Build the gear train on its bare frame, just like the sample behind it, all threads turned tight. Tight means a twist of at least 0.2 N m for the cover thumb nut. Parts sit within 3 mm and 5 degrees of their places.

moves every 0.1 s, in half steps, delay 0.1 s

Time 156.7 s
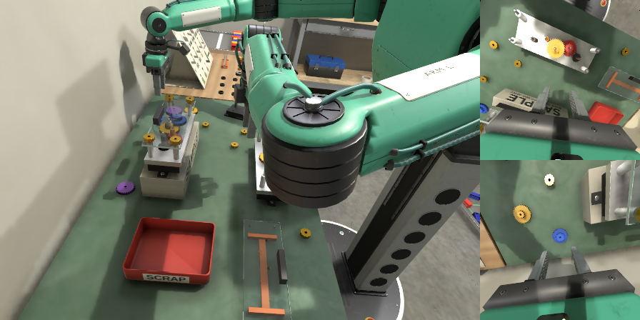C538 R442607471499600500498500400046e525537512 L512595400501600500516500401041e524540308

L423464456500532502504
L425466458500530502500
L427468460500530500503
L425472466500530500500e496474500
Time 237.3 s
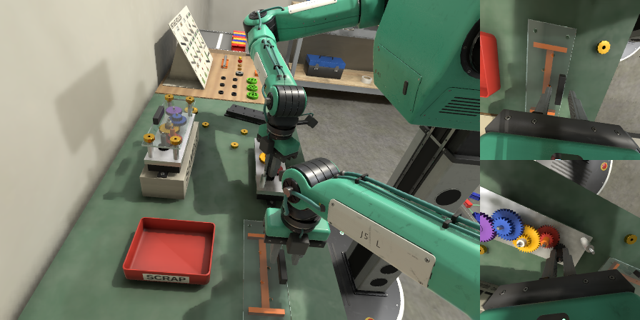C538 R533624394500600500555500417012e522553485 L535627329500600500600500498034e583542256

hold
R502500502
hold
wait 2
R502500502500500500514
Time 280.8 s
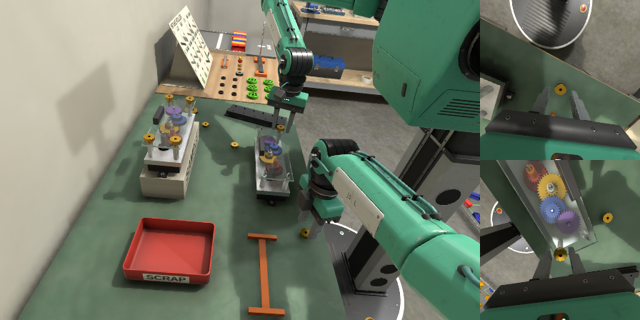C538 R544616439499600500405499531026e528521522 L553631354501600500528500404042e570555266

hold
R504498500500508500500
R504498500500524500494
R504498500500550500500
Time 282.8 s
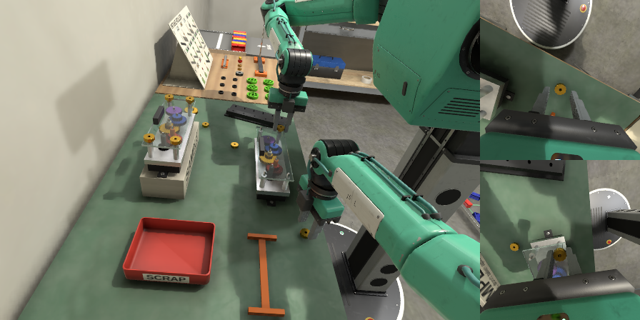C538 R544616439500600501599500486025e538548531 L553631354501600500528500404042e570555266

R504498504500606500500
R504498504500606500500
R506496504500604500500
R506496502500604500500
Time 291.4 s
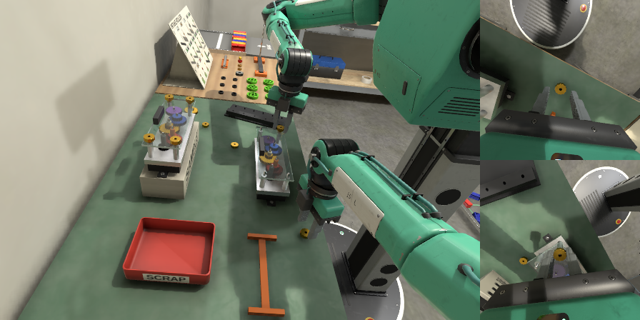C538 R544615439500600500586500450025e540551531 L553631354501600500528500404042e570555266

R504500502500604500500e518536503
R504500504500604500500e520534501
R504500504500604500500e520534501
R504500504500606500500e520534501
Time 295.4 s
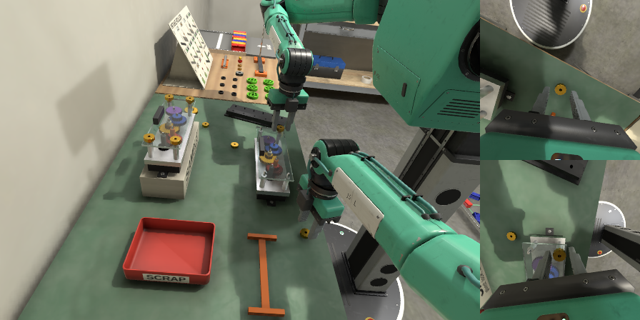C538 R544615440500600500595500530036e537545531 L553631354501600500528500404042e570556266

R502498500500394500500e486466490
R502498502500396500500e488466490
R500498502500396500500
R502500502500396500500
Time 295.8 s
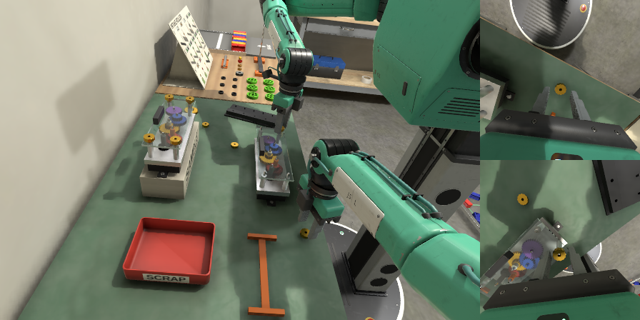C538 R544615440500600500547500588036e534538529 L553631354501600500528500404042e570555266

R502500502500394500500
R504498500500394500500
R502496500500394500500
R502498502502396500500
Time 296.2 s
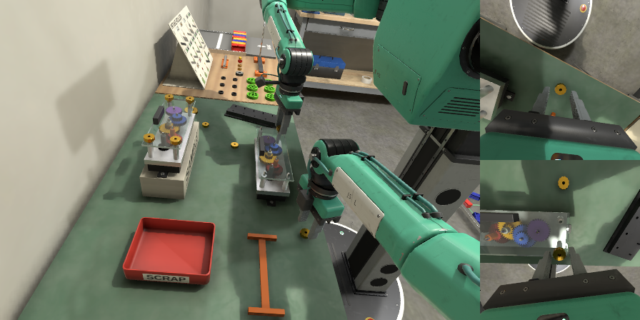C538 R544615439500600500471500596036e532531527 L553631354501600500528500404042e570555266

R502498502500396500500e487460482
R502498500500398500500
R502498500500416500500
R502500500500438500500
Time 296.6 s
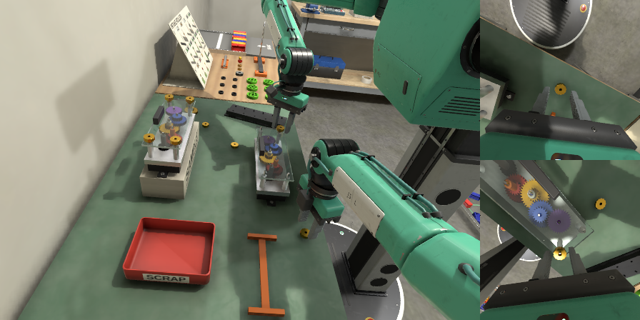C538 R544615439499600500414499551036e529523523 L553631354501600500528500404042e570555266

R502500500500468498500
R502498500500490500500
hold
R502498502500500500485
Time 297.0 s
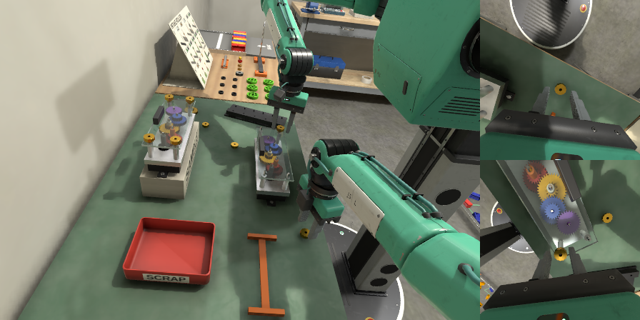C538 R544615439500600500405499531036e528520521 L553631354501600500528500404042e570555266

hold
hold
hold
R504500500500502500500
R504500500500516500494
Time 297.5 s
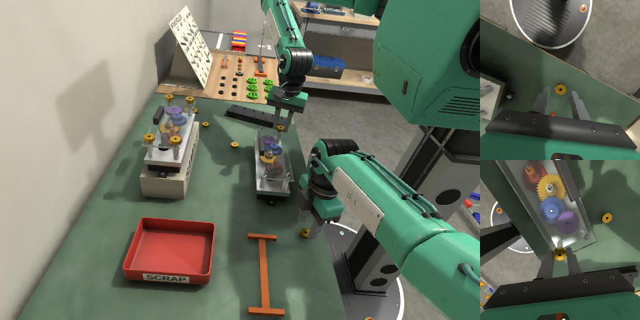C538 R544615439500600500405500531025e528520521 L553631354501600500528500404042e570555266

R504500502500534500500
R504500500500564500500
R504500500500592500500
R504500500498604500500
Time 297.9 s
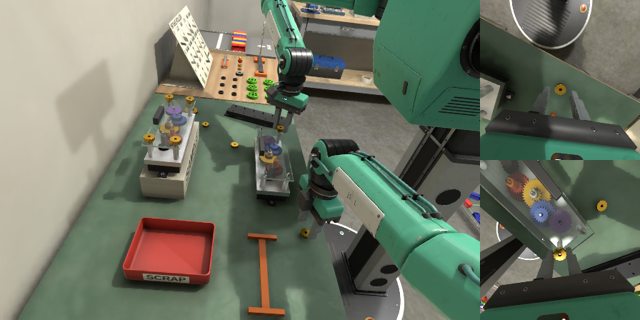C538 R544615439500600501421499561025e529523523 L553631354501600500528500404042e570555266

R504500502498606502500
R504500502500606502500
R502500502500606500500e510532512
R502500502500606500500e510530512
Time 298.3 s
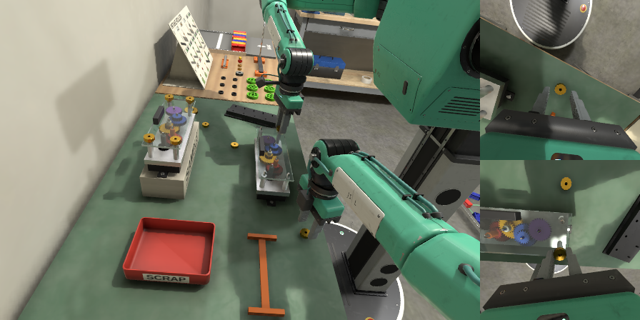C538 R544615439499600500486500599025e532531526 L553631354501600500528500404042e570555266

R502500502500606500500e512532512
R502500502500606500500
R502500504500606500500
R502500504500606500500
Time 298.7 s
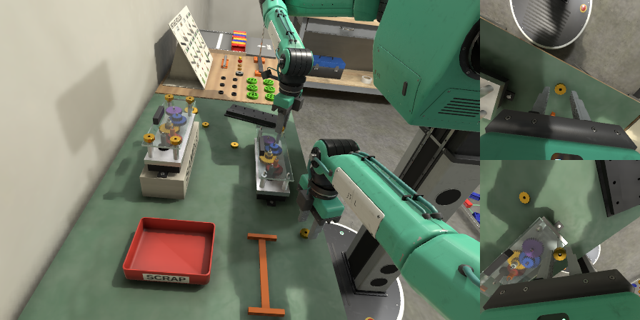C538 R544615439500600501560500580025e534538528 L553631354501600500528500404042e570555266

R502498504500606500500
R502500504500604500500
R504500502500604502500e514528506
R504500502500606502500e514528504
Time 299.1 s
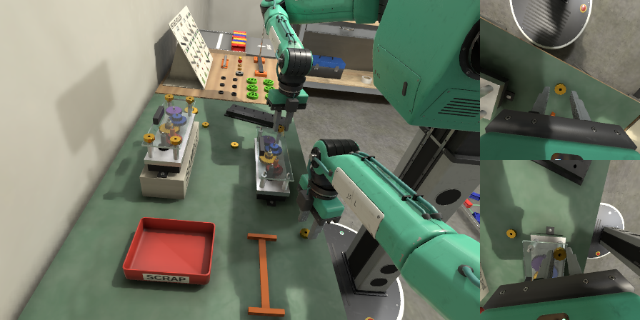C538 R544615439500600500599500516025e537546531 L553631354501600500528500404042e570555266

R504500502500606500500e514532506
R504500502500606500500
R504500502500606500500
R504498502498604500500
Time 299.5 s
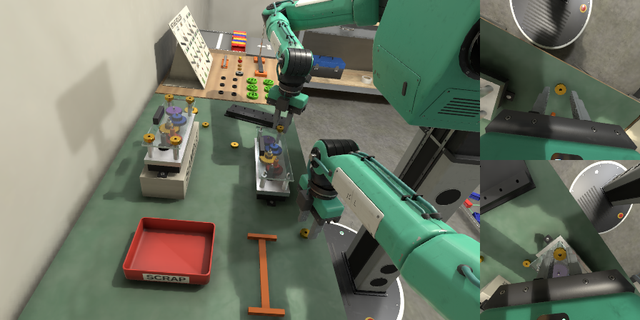C538 R544615439500600501581501441025e540552531 L553631354501600500528500404042e570555266

R504498502498604500500e518532503
R504498502500604500500e518530501
R504498502500604500500e520532499
R504498502500606500500e520534499
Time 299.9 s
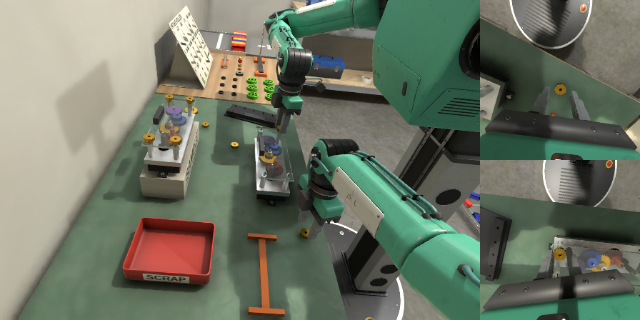C538 R544615439500600501518501402025e544560532 L553631354501600500528500404042e570555266

R504498502498606500500e520536499
R504498500498604500500e522536497
R504498500500604500500e524536495
R504498500500606500500e524536495
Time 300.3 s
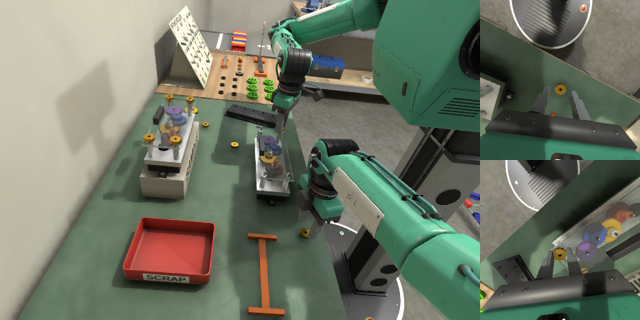C538 R544615439500600501444501417025e549567531 L553631354501600500528500404042e570555266

R504498500500602500500e522536495
R504498500500584502500e518532495
R504498500500562502500e514524496
R504498500498534500500
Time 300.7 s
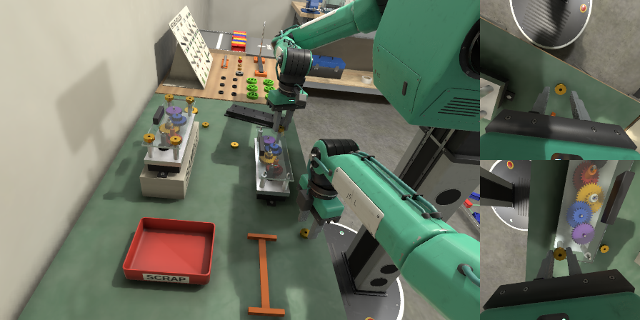C538 R544615439500600501404500470025e553574530 L553631354501600500528500404042e570555266

hold
hold
R502498500500500500515
R502498500500500500511
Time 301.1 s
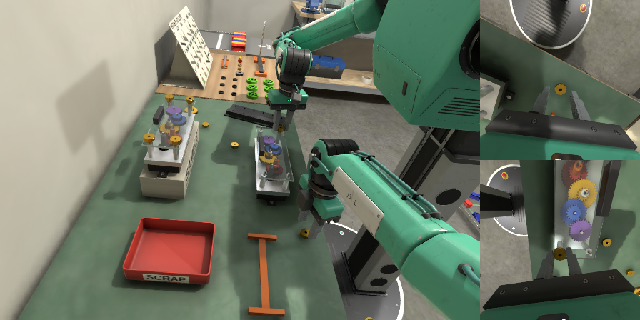C538 R544615439500600500402500480025e555576530 L553631354501600500528500404042e570555266

hold
hold
R502500500500496500500
R502500502500484500500
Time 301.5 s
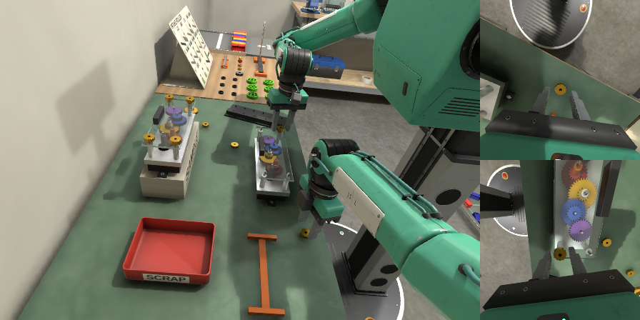C538 R544615439500600500402500480036e555576530 L553631354501600500528500404042e570555266

R502500502500466500500
R502498502500436500500
R500498500500410500500
R500498500500398500500e474460507
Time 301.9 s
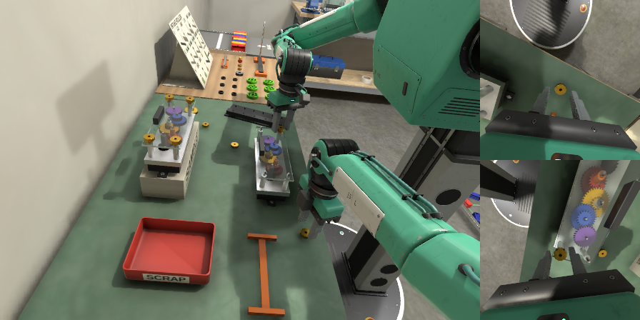C538 R544616439500600500415500448036e553574530 L553631354501600500528500404042e570555266

R502500502500394500500e474456507
R504500502500394500500e476460507
R504500502500396498500e480464505
R502498502500396498500e480464503
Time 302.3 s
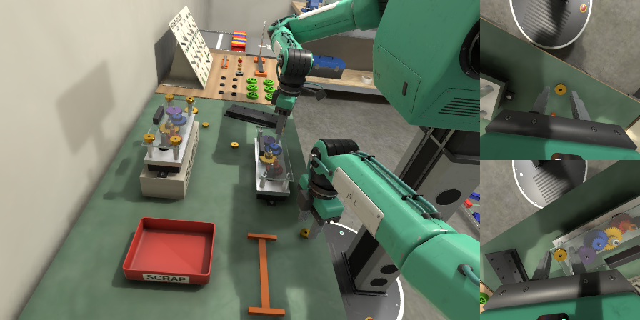C538 R544616439500600500476500403036e548565532 L553631354501600500528500404042e570555266

R502498502500396500500e480464501
R502498502500394500500e480466501
R502496500500394500500e482464499
R504496500500396500500e482464497
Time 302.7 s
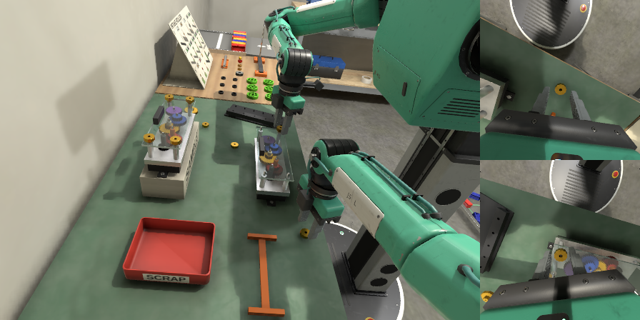C538 R544616440500600501551501414036e544558532 L553631354501600500528500404042e570555266

R504498502500396500500
R502500502500396498500
R500498502502396500500
R500498500502394500500
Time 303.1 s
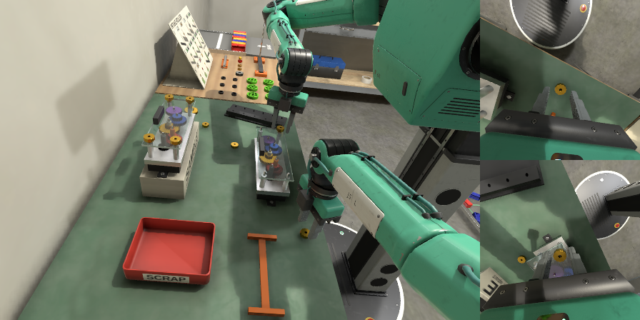C538 R544616440500600500596500473036e540551532 L553631354501600500528500404042e570555266

R502498500500394500500e482462493
R502498500500396500500e484460492
R502498500500396500500e484464492
R502500500500394498500e484466490
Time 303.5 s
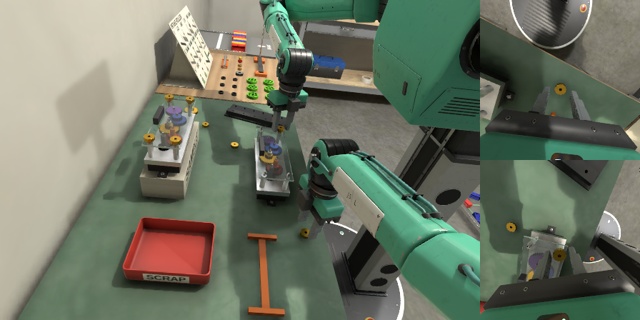C538 R544615440499600501588500548036e537543530 L553631354501600500528500404042e570555266

R502500502500396498500
R500496502500396500500
R502498502500396500500
R502498500500396500500
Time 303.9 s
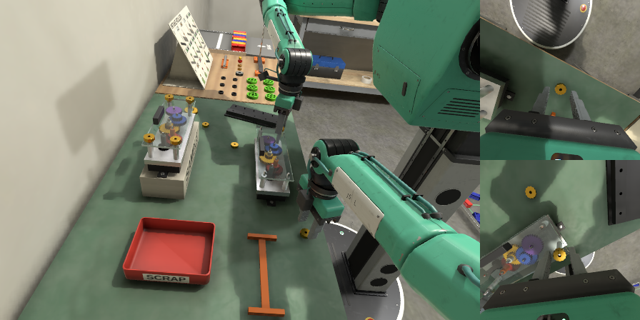C538 R544616440500600501529500596036e533536528 L553631354501600500528500404042e570555266

R502498498500394500500e486464484
R502498500500394500500e485460482
R502500500500396500500
R502500500500396500500
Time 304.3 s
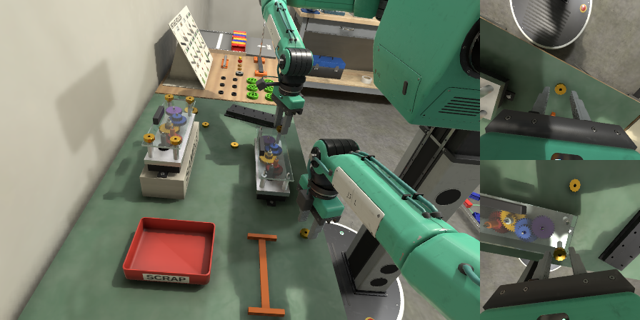C538 R544616439500600501453499588036e531529525 L553631354501600500528500404042e570555266

R502498502500398500500
R502498502500416500500
R502498502500438500500
R502498502500466498500
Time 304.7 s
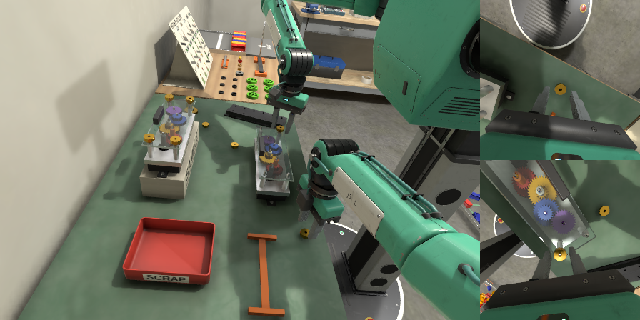C538 R544616439499600500409499540036e528522522 L553631354501600500528500404042e570555266

hold
R502498502500500500500
R502500502500500502485
hold
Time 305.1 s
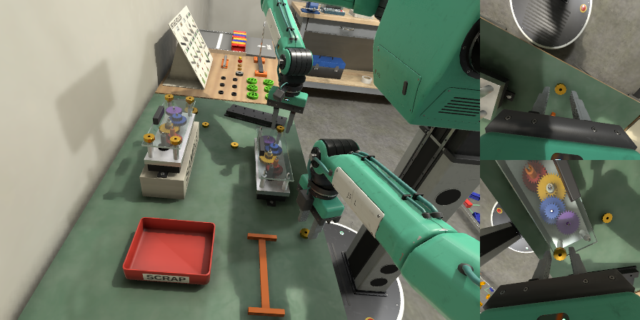C538 R544615439500600500405500531036e528521522 L553631354501600500528500404042e570555266

hold
hold
R502498500500504500500
R504498500500516500494
R504498500500534500500
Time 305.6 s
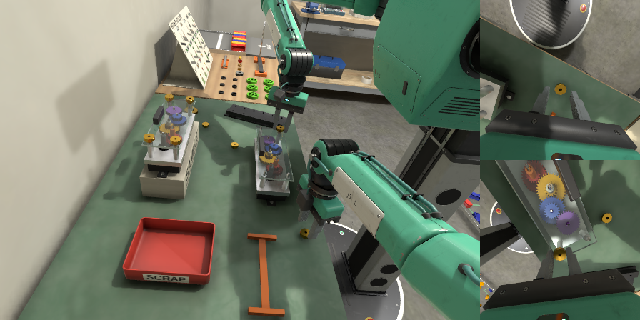C538 R544616439499600500405499532025e528521521 L553631354501600500528500404042e570555266

R504498500500564500500
R504498500500590500500
R502498500498604500500
R502498500498606500500e512530516
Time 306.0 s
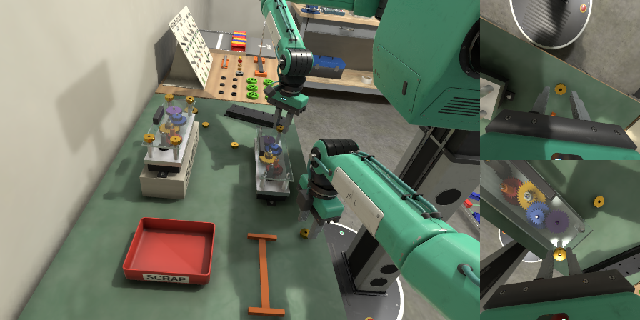C538 R544616439500600501421499562025e529525524 L553631354501600500528500404042e570555266

R502498500500606502500
R502498500500604502500
R502498502500604500500
R502498502500606500500
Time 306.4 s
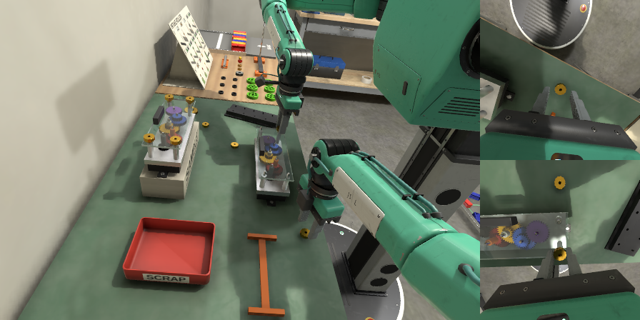C538 R544616439499600501497499600025e532532526 L553631354501600500528500404042e570555266

R502498502500606500500
R502498502500604502500
R502498502500604502500e512528510
R502498504500606502500e514528510
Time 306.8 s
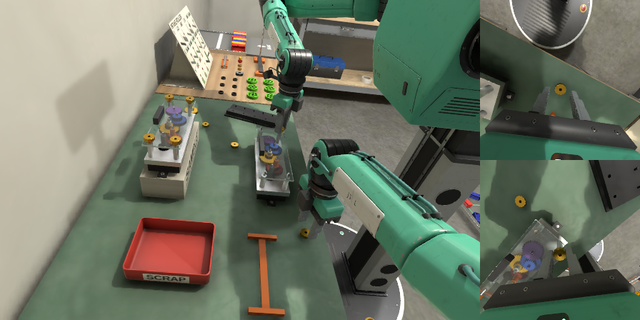C538 R544616439500600501567500574025e535540529 L553631354501600500528500404042e570555266

R502498504500606500500e516530510
R504498502500606500500e514532508
R504500502500606500500e514534506
R504500500500606500500e516536506
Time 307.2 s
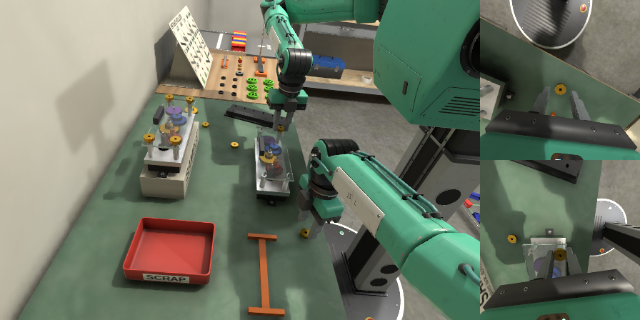C538 R544615440500600501600500506026e538547531 L553631354501600500528500404042e570555266

R504500500500606500500e518534505
R502500502500606500500e518534503
R502500502500606502504e518534505
R502500502500606502500e518534503
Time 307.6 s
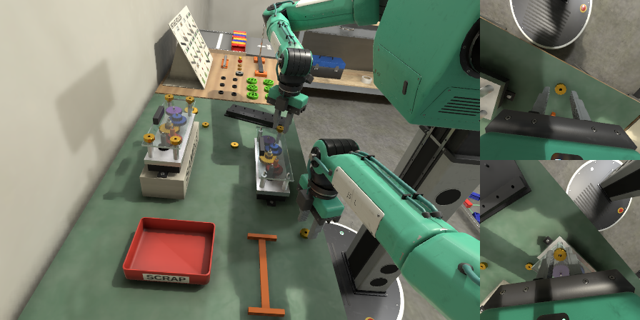C538 R544615440500600501575500434026e542554532 L553631354501600500528500404042e570555266

R500500500500606502500
R500500502500606502500
R500498502500606502500
R502498502500606502500e520532499
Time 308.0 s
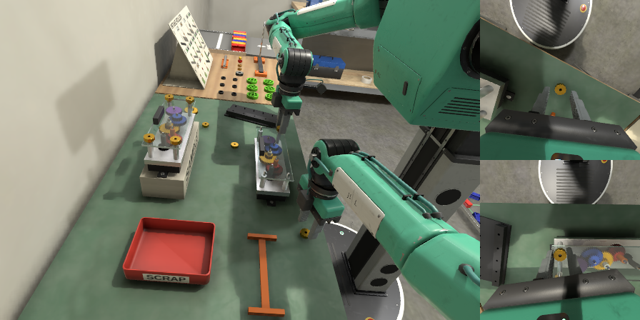C538 R544615439500600501508501400026e546562532 L553631354501600500528500404042e570555266

R502498504500606500500e518530499
R502500504500604500500e520534497
R504500504500606502500e524538497
R504500504500602502500e524536493
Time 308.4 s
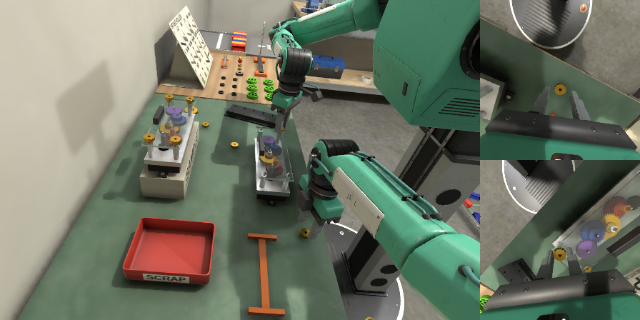C538 R544615439500600500436500423026e550569531 L553631354501600500528500404042e570555266

R504500504500584500500e520530493
R504498502500562500500e514522496
R504498502500536500500
hold
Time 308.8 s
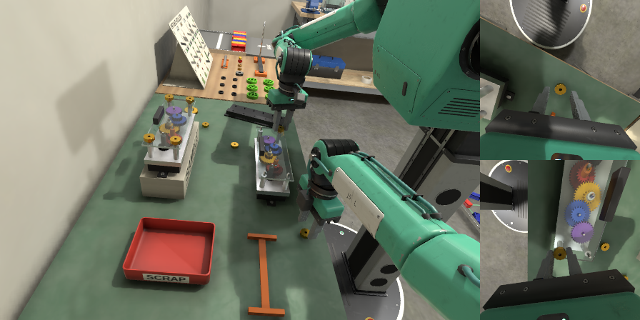C538 R544615440500600500403500474026e554575530 L553631354501600500528500404042e570555266

hold
R504498502500498500490
hold
R504498502500500500500
R504500500500504500500
R504500500500508500500
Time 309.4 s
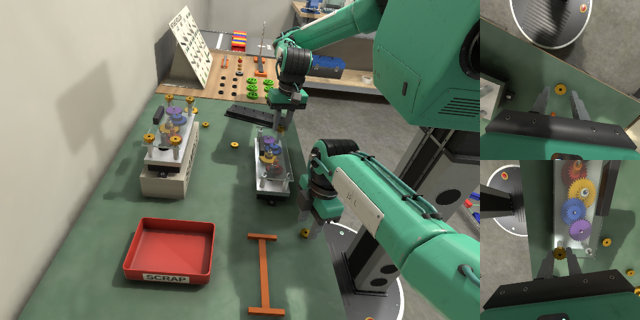C538 R544615440500600500402500480025e555576530 L553631354501600500528500404042e570555266

R504500500500510500500
R504500502500510500500
R504500502500510500500
R504500502500510500500
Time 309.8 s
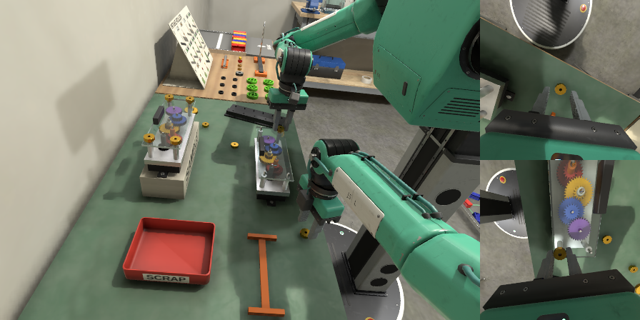C538 R544615439500600500401500487025e555577530 L553631354501600500528500404042e570555266

hold
hold
hold
hold
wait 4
